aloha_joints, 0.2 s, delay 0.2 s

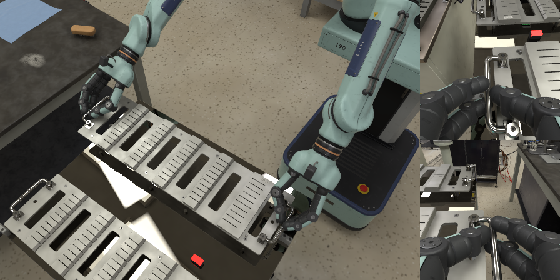R joints 58 64 40 66 48 6 -24, 835 -629 72, 88 0 -48, -2 -100 -4, 0, tips 0 -9 176, 15 10 178, -15 3 175. L joints -56 75 -50 97 -4 -8 144, 760 -12 75, 72 4 -69, 7 -100 2, 0, tips 0 10 176, 15 -10 177, -15 -7 178. Torso joints 504. Camera 1104 44 852, -43 -36 -83, -63 77 -1
[-0.986, 1.313, -0.865, 1.694, -0.077, -0.145, 2.519, 0.00, 0.000, 0.010, 0.176, 0.015, -0.010, 0.177, -0.015, -0.007, 0.178, 1.009, 1.120, 0.703, 1.145, 0.831, 0.108, -0.422, 0.00, 0.000, -0.009, 0.176, 0.015, 0.010, 0.178, -0.015, 0.003, 0.175, 0.504]

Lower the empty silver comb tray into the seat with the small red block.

[-1.001, 1.242, -0.866, 1.708, -0.109, -0.087, 2.471, 0.00, 0.000, -0.018, 0.159, 0.015, 0.013, 0.166, -0.015, 0.016, 0.165, 0.999, 1.056, 0.675, 1.177, 0.842, 0.126, -0.385, 0.00, 0.000, 0.019, 0.160, 0.015, -0.015, 0.165, -0.015, -0.012, 0.168, 0.505]
